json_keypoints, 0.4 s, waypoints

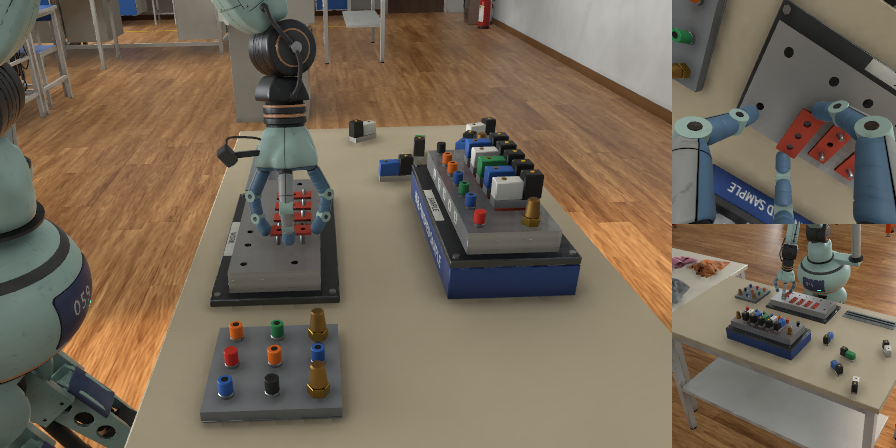R 377 -20 898, -1 -21 -98, 6 98 -21, 64, tips 0 -37 146, 36 20 146, -36 20 146. Base. Camera 381 -812 1294, 7 89 -44, 100 -9 -2
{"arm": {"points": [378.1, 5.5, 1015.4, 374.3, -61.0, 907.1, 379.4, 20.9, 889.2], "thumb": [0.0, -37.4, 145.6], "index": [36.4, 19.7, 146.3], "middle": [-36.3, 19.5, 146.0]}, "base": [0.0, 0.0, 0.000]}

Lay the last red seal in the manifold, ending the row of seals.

{"arm": {"points": [377.3, 6.5, 1013.4, 373.5, -52.9, 903.6, 378.2, 14.4, 888.8], "thumb": [0.0, -37.6, 145.4], "index": [32.1, 18.7, 145.7], "middle": [-31.8, 18.6, 145.4]}}
